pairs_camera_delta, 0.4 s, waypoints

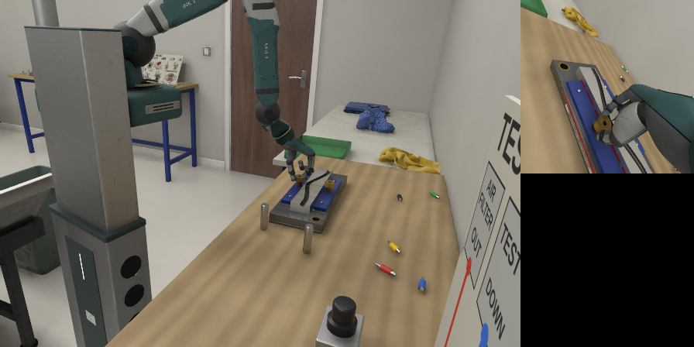R 125 9 1135, -3 93 36, 99 -2 13, 13, tips 9 27 124, 20 66 125, 6 45 70. Base. Camera 490, 4 -93 -36

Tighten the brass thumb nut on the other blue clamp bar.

position x=+0 y=+0 z=+0 rotation rx=+0.0 ry=+0.0 rz=+0.1 grip=+2 thumb thumb_x=+8 thumb_y=-3 thumb_z=+0 index index_x=-6 index_y=+4 index_z=+0 middle middle_x=+0 middle_y=+0 middle_z=-1 | base forward=+0 left=+0 turn_left=+0.0
